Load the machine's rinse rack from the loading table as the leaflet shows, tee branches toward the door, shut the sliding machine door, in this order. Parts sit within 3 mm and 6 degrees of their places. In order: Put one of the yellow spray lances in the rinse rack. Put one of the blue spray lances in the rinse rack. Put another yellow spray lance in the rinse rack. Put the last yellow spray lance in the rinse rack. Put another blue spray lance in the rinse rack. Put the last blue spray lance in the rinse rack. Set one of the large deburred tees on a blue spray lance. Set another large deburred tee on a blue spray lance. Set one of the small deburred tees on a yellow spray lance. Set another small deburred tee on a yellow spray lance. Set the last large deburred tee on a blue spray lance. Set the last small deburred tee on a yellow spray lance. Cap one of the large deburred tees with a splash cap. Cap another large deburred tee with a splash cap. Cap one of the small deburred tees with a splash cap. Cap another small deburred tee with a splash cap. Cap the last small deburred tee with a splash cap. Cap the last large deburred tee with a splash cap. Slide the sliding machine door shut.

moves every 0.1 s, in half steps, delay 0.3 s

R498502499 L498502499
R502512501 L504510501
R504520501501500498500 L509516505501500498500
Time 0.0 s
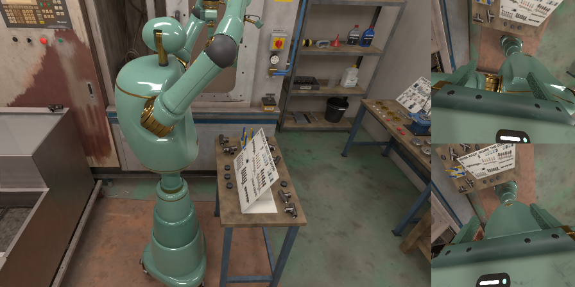C537 R517588503500600500502500400110e502559437 L493583553499600500502500400110e480569613

R512534502500500494500 L521528514499498496500e490510516
R520550503500500489500 L534540523500496494500e481514523
R526566505500500487500 L544550531501496492500
R530578506501500485500 L551558535501496490500
R532582505499500485500 L554564538500496489500
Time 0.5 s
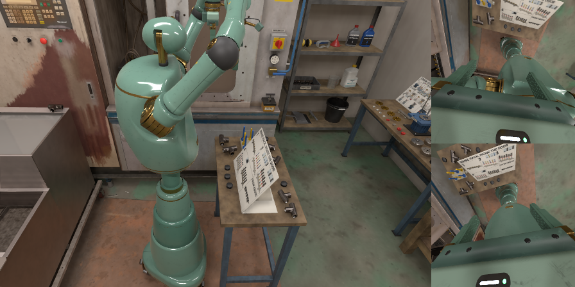C537 R519593504503600500502500400110e503560437 L496587555501600500503500400110e479570614

R534584506499500485500 L554566538500494489500
R531584507502500484500 L554566538501494490500
R526584505502500484500 L555568537501494490500
R522584504499500485500 L551572535501494490500
R520588505499500485500 L545578535501492490500
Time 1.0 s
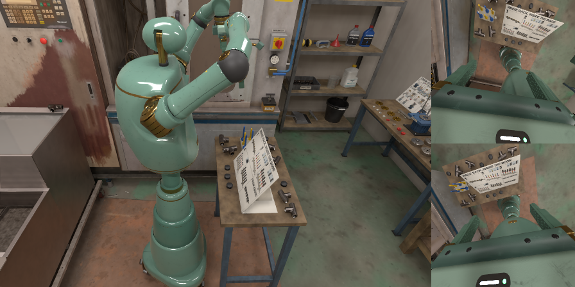C537 R527611505515599500502499400110e511569435 L509600563509600500507500400110e478580623

R518590504501500485500 L534582536501492490500
R514590503501498485500 L526586533501490490500
R510586501501498485500e523542506 L522586529501490492500
R510586501501500485500 L522584527501490492500
R510588501501500485500 L522584529503490492500
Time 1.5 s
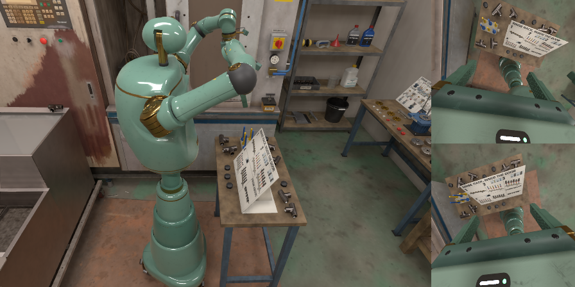C537 R533635507530595500502500400110e518578435 L522622574518598503514500401110e477593630

R508588503499500485500 L521586531503490492500
R507588505499500485500 L521588531501488492500
R507586505501500485500 L522586529501488492500
R509586503501500485500 L520586526503490492500
R510586501501500485500e516548527 L521586524503490492500
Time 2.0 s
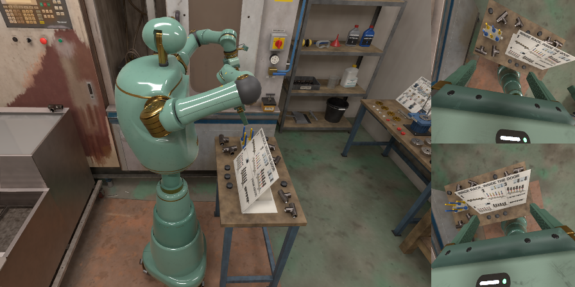C537 R536658508543590500502499400110e524589438 L529644582524597506523500403110e473606635

R511582500500500487500 L521580524501490492500
R509574499500500487500 L518572526501490492500
R506558500500500489500 L513556522502492494500
R504538501500500494500 L508536513501496496500
R503522499 L504522506501498498500
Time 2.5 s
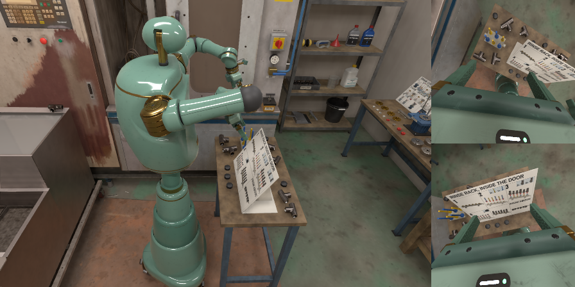C537 R539679508554584500501499400110e527600446 L534665589529595510533500405110e469614637

hold
hold
hold
hold
hold
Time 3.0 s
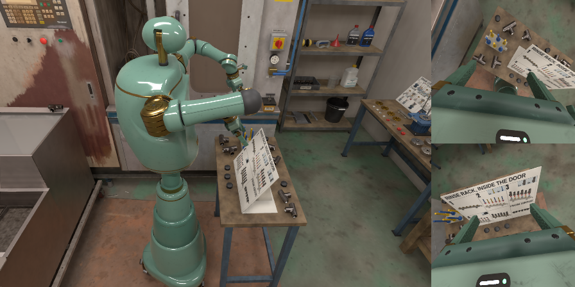C537 R540685508558582500501499400110e528605449 L536671592531594512536500407110e468616637

R498506499
R498510499 L499508497
L499510497
R500508500
L500506500
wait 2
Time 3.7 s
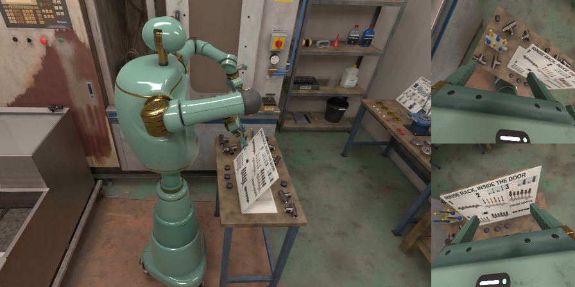C537 R540686508557582500501499400110e528605449 L536672592531594512536500407110e468616637

R500510500e499500504 L500510500e498510499
R500524500e496498511 L500522500e497528501
R499538502e494504517 L498538499e499542502
R499550502e493514519 L497552501e500550500
R498556499e494524517 L500558500e500556500
R499554497e495528513 L500554500e500556500
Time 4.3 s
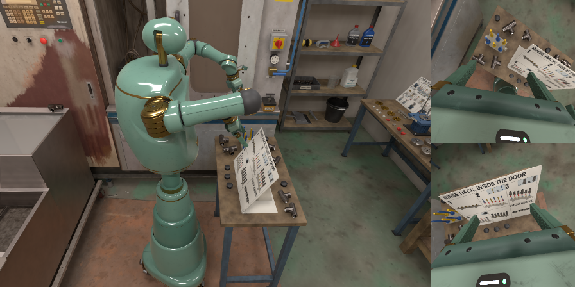C537 R540688508557582500501499400110e528605451 L536674592531594512536500407110e468619637

R501552498e496530511 L500550500e500554500
R500550500e497532509 L500550500e500552500
R498550499e499532510 L498550499e500552500
R498544499e497528508 L498544499e500546500
R500546500e497528509 L498546499e500546500
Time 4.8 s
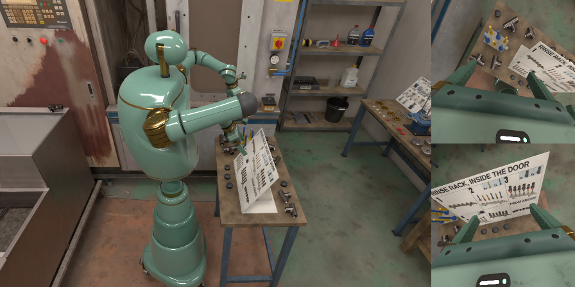C537 R540701509558582500501499400110e526612455 L536687592531594512536500407110e468633638

R500550500e496530511 L500550500e500550500
R498544499e496526511 L500546500e500552500
R498530499e494516506 L500532500e500546500
R498516499
hold
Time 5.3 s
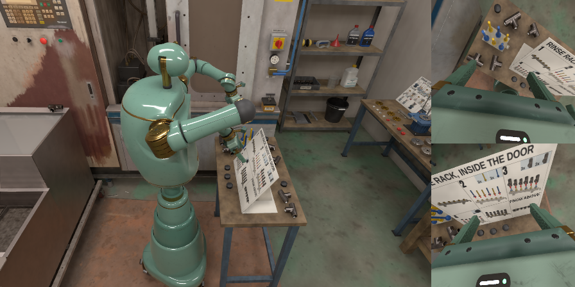C537 R540713509557582500501499400110e526620458 L536698592531594512536500407110e468647638

Re498494506
hold
hold
L501514503500500500460
L506524506501500498460
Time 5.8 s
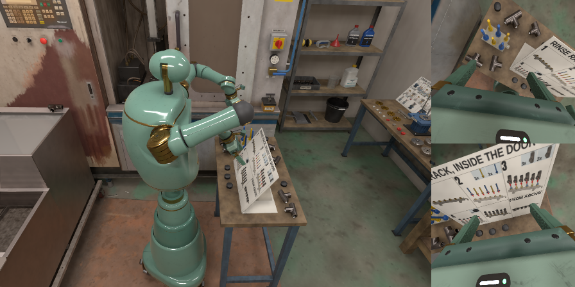C537 R540716508557582500501499400110e525622459 L536702592531594512536500407110e468652638

L514538515501502498460
L520550522501504498500
L526560528501504496500
L530566534502504494500
R500506500 L532570535500504494460
